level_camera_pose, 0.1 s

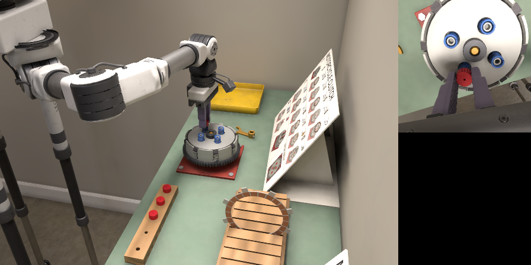R -1 569 977, 0 100 0, -38 0 -92, 20. Base. Camera 685, -2 53 85, 100 3 0
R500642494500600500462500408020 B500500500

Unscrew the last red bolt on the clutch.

R500642494500600500512500401000
